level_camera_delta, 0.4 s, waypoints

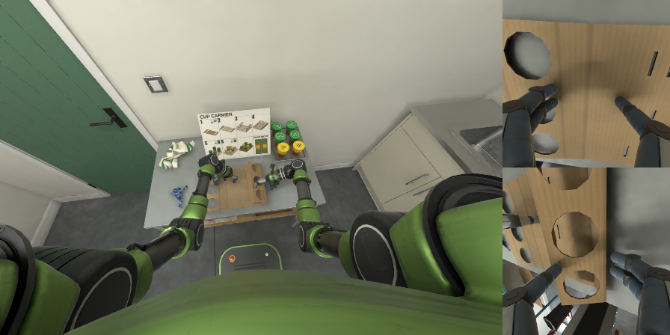R 64 879 383, -50 86 -8, 85 50 13, 70, tips 0 -44 144, 12 43 145, -12 43 146. L -155 913 429, -10 100 0, 99 10 9, 84, tips 0 51 145, 12 -50 147, -12 -50 147. Base. Head -6 60. Camera 1716, 0 87 50, 100 0 0

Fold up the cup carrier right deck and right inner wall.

R483512498500500500501t500499500i500500500m500500499 L498512495499500505504t500503501i500500500m500500500 B500500500 E496495
